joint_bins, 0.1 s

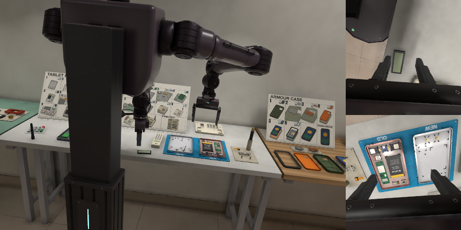R joints 68 64 -86 99 -77 -12 124, 441 -325 952, 0 0 -100, 0 100 0, 110. L joints 72 5 -118 94 -61 -20 107, 315 -15 841, 0 1 -100, 95 32 0, 50. Torso joints 859. Base. Camera -749 -330 1400, 93 14 -34, 18 -98 9

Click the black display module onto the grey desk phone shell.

128 128 128 128 128 128 128 255 125 123 127 120 131 129 122 116 128 128 128 128
